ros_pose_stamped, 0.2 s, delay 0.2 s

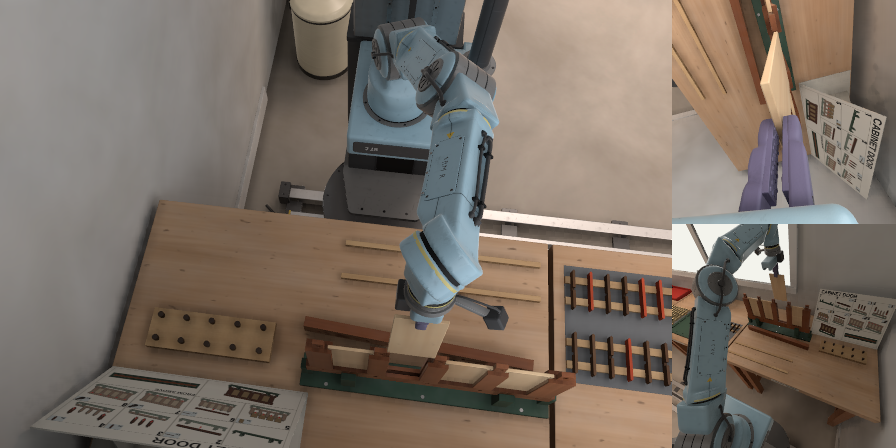R 695 69 431, 12 0 -99, 99 0 12, 5. Base. Camera 940 -5 1287, -41 -7 -91, -13 99 -2
pose: {position: {x: 0.6945, y: 0.0694, z: 0.4308}, orientation: {x: 0.706, y: 0.706, z: 0.042, w: 0.041}}
gripper: {position: 0.0047}
base: {forward: 0.0000, left: 0.0000, turn_left: 0.000}

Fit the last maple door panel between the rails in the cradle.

pose: {position: {x: 0.6952, y: 0.0693, z: 0.4211}, orientation: {x: 0.706, y: 0.706, z: 0.040, w: 0.038}}
gripper: {position: 0.0000}
base: {forward: 0.0001, left: -0.0002, turn_left: 0.000}
